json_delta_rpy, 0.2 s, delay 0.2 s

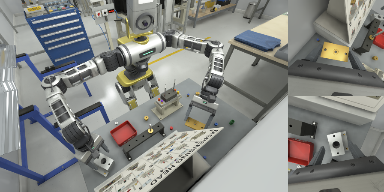R 413 -489 73, 22 13 -97, 48 -88 0, 74. L 559 -49 142, 25 -62 -74, -93 -36 0, 84. Base. Camera 722 -428 714, -58 36 -73, 57 82 -5

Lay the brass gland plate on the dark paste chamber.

{"left": {"position": {"x": -20.8, "y": 3.3, "z": 15.5}, "rotation": {"roll": 0.2, "pitch": -0.4, "yaw": 8.2}, "grip": 0.67}}
